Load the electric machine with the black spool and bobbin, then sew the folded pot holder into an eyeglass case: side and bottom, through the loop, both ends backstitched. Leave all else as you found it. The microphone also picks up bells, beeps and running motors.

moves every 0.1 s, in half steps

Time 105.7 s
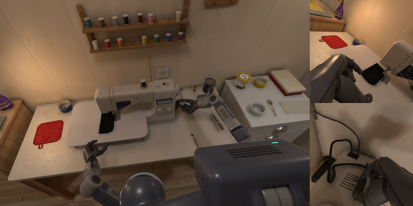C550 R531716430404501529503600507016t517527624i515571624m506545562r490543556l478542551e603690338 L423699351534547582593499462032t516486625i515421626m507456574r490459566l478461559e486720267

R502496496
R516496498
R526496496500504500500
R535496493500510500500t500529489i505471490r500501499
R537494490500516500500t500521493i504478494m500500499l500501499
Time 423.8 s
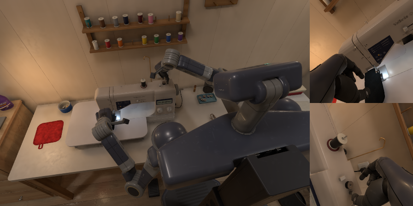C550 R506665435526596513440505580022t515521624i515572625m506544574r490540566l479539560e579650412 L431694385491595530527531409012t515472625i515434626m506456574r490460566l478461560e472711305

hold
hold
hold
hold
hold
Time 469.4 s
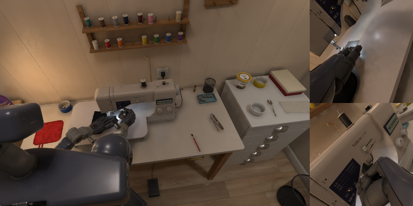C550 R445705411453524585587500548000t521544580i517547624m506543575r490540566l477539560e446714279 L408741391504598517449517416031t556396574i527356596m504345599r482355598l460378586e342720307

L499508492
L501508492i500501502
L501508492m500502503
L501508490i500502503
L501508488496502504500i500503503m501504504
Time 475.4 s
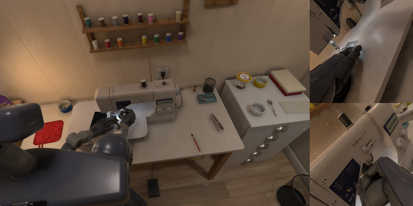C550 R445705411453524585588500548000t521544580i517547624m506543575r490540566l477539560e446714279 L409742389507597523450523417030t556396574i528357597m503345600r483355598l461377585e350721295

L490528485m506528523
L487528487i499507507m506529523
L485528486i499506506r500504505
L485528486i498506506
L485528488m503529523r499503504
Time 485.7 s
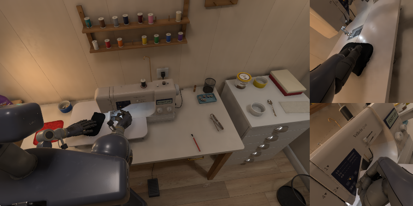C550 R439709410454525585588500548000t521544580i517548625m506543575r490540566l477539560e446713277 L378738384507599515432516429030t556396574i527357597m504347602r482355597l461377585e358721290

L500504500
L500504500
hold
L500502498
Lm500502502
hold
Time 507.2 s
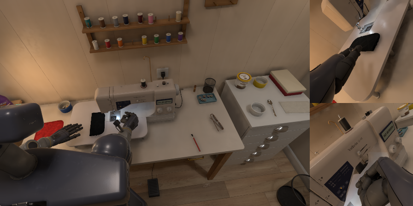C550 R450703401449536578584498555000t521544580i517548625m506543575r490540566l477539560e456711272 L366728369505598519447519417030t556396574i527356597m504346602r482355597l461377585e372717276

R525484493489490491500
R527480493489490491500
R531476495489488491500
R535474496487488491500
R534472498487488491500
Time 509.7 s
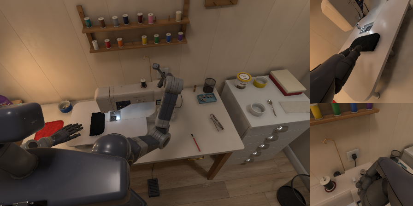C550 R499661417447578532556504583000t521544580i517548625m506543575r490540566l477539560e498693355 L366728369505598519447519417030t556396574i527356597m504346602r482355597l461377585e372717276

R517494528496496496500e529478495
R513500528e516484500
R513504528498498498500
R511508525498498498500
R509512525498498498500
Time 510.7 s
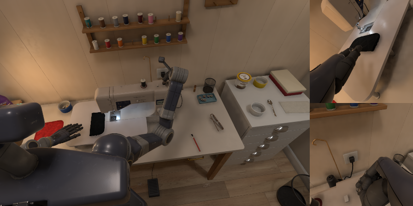C550 R506667434448582526552506585000t521544580i517548625m506543575r490540566l477539560e501687356 L366728369505598519447519417030t556396574i527356597m504346602r482355597l461377585e372717276

R498502502
R498498498
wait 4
R496496496
hold
R498496498
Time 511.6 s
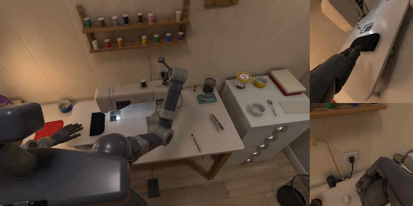C550 R506667434449582526552505585000t521544580i517548625m506543575r490540566l477539560e501688356 L366728369505598519447519417030t556396574i527356597m504346602r482355597l461377585e372717276

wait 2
Rt500500502i499502501
Rt499498518i498517504
Rt496481538i497537503
Rt495458540i498547500l501500500
Rt496449523i500541496
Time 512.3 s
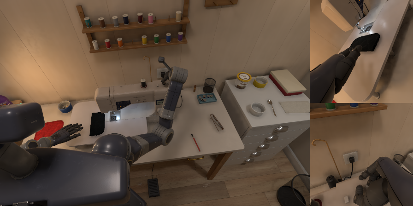C550 R506667434449582526552505585008t519535610i515573629m506543575r490540566l478539560e501687356 L366728369505598519447519417030t556396574i527356597m504346602r482355597l461377585e372717276

Rt498464505
Rt499482498
hold
Rt500497499
hold
hold
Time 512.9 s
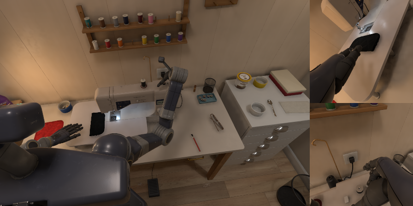C550 R506667434449582526552505585072t516488623i515605624m506543575r490540566l478539560e501687356 L366728369505598519447519417030t556396574i527356597m504346602r482355597l461377585e372717276

hold
hold
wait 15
R498500498t500505501i500496501
R498502500t500515502i500484502
R500506500t500516501i500483501
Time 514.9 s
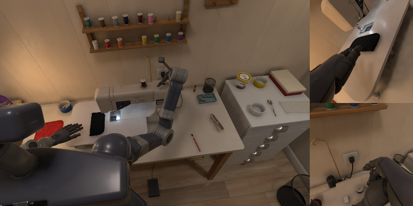C550 R506667434449582526552505585062t516494624i515599625m506543575r490540566l478539560e501688356 L366728369505598519447519417030t556396574i527356597m504346602r482355597l461377585e372717276

R500506500t500512500i500487500
R500506500t500510500i500488500
R500508500t500513500i500487500
R498508500t500513500i500488500
R498506500t500510500i500489500
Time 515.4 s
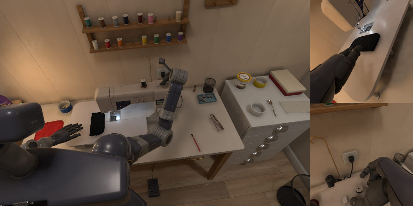C550 R507670435449582526552506585029t515516625i515576625m506543575r490540566l478539560e501689356 L366728369505598519447519417030t556396574i527356597m504346602r482355597l461377585e372717276

R498504500t500509500i500496500
R500504500500500498500t500503500i500496500
Rt500502499i500495499m500500499
Rt500502500i500498500m500501500
R498498498t500503500i500498500
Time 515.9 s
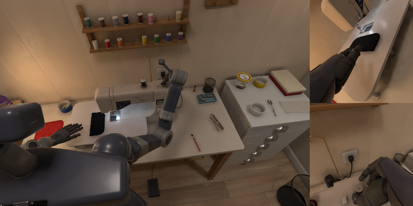C550 R507671435449582526552505585018t515523624i516568625m506543574r490540566l478539560e500690355 L366728369505598519447519417030t556396574i527356597m504346602r482355597l461377585e372717276

Rt500507499i500495499m500500498r500501498l501501498
Rt500501500i500499500m500499500r500501500l501500500
R498500498i499502500m500500501r500500501
R498502498l500500501
R498504498
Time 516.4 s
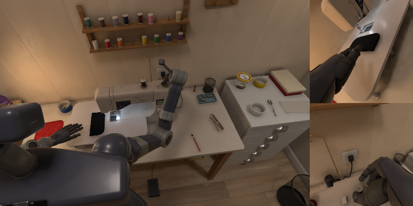C550 R507672435449582526552505585015t515526624i515568625m506544574r490540566l479539560e500690355 L366728369505598519447519417030t556396574i527356597m504346602r482355597l461377585e372717276

R498502498
R498502498
R498504498
R496504498
R496504498
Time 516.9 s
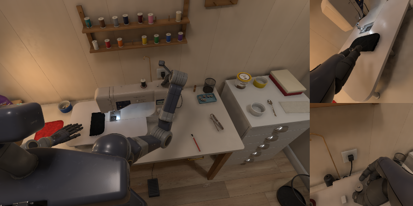C550 R507673435449582526552505585016t515525624i515568625m506544575r490540566l479539560e500691355 L366728369505598519447519417030t556396574i527356597m504346602r482355597l461377585e372717276

hold
hold
hold
Rt500506500i500496500
hold
Rt500505500i500496500
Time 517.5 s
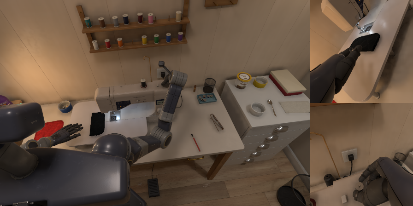C550 R507674435449582526552505585011t515529625i515566625m506544575r490540566l479539560e499691354 L366728369505598519447519417030t556396574i527356597m504346602r482355597l461377585e372717276

Rt499500500i500496500
Ri500496501
Ri501496500
hold
Rt501506499i501496499m500500499r500500499l500500499
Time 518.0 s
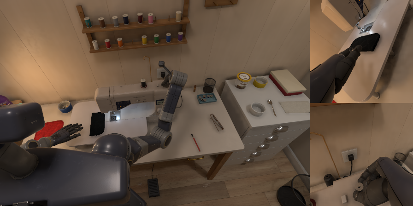C550 R507674435449582526552505585009t515528625i516561626m506544575r490540566l478539560e500691354 L366728369505598519447519417030t556396574i527356597m504346602r482355597l461377585e372717276

Rt501510498i500494498m500500497r500500497l501500497
hold
Ri501492498m500500497r500500497l501501497
Rm500500497r500500497
Rm500500497r500500497l500500498
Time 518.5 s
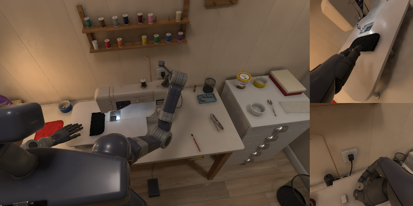C550 R507674435449582526552505585007t515530625i516561626m506544571r490540562l479540556e499691354 L366728369505598519447519417030t556396574i527356597m504346602r482355597l461377585e372717276

Rm500500497r500500497l500500498
hold
Rm500500497r500501498l500501498
hold
Rm500500497
R498494498r500501499
R498492498
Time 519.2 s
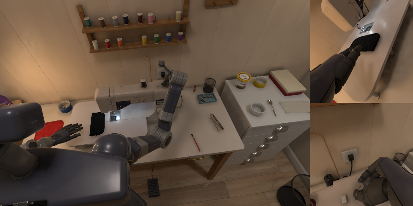C550 R507673435449582526552505585007t515530625i516561626m507544565r490541558l478541553e500691355 L366728369505598519447519417030t556396574i527356597m504346602r482355597l461377585e372717276

R498490498
R498490498
R498492498
R498492496
R498490496
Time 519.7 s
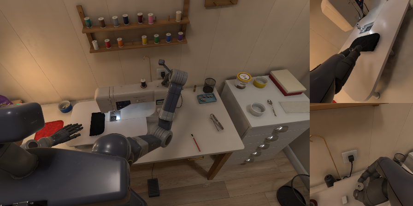C550 R507672435449582526552505585007t515530625i516561626m507544564r490542558l478541553e500690355 L366728369505598519447519417030t556396574i527356597m504346602r482355597l461377585e372717276

R500490498
R500490498
R498490498
R498486498
R498484498
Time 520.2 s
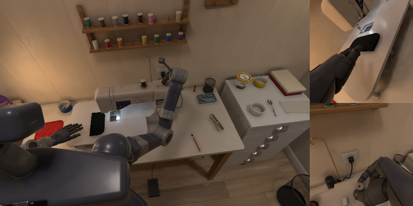C550 R507669435449582526552505585007t515530625i516561626m507544564r490542558l478541553e501688356 L366728369505598519447519417030t556396574i527356597m504346602r482355597l461377585e372717276

R498482498
R498484498
hold
hold
hold
R494494485
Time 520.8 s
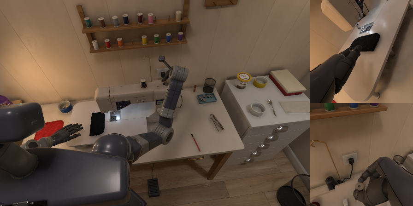C550 R507667435449582526552505585007t515530625i516561626m507544564r490542558l478541553e501686357 L366728369505598519447519417030t556396574i527356597m504346602r482355597l461377585e372717276

R491488471500502500500
R490486465
R488486466500502500500
R485486468500504500500
R485488468e505506491
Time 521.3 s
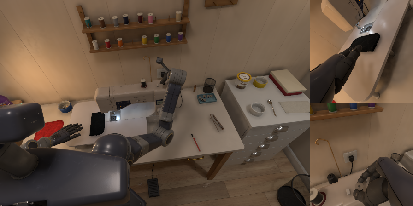C550 R504664427450582528554505584007t515530625i516561626m507544564r490542558l478541553e501688356 L366728369505598519447519417030t556396574i527356597m504346602r482355597l461377585e372717276

R483490468500502500500
R481494468500502500500
R481496470500504500500
R481496472500504500500e506508487
R477498471500504500500e513508477
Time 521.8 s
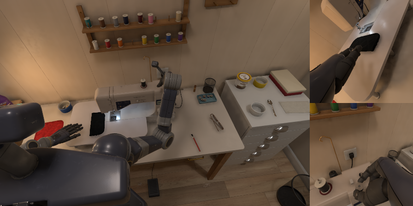C550 R500662419451582530557505582007t515530625i516561626m507544564r490542558l478541553e502691353 L366728369505598519447519417030t556396574i527356597m504346602r482355597l461377585e372717276

R475504471500506500500e513510473
R471510469500508502500e511514473
R469512470500508500500e509516471 Le501502506
R465518472500508500500e506518468
R461524472500508500500e502520466
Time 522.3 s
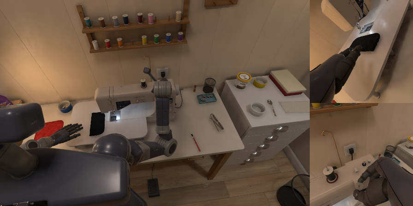C550 R494665413453582533562504578007t515530625i516561626m507544564r490542558l478541553e505695345 L366728369505598519447519417030t556396574i527356597m504346602r482355597l461377585e373717276

R459528471500508500500e502520464
R457530473500508500500e506518460
R455532475500508502500e508514461
R454534477500508502500e497518470
R454534481498510500500e482522484
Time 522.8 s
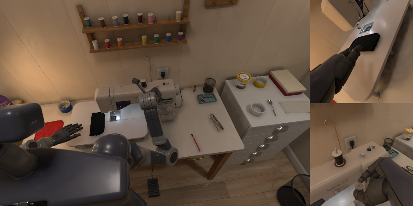C550 R481675405456582537569505572007t515530625i516561626m507544564r490542558l478541553e505700335 L366728369505598519447519417030t556396574i527356597m504346602r482355597l461377585e373717276

R453534485498510500500e471526491
R455536487500510500500e467528490
R455538489500510500500
R457538489500510500500
R461534492500510500500
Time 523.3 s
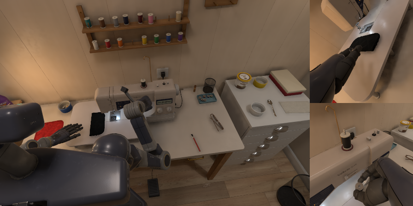C550 R469686402460582541576505564007t515530625i516561626m507544564r490542558l478541553e496708331 L366728369505598519447519417030t556396574i527356597m504346602r482355597l461377585e373717276

R474520495
R490506497
hold
hold
hold
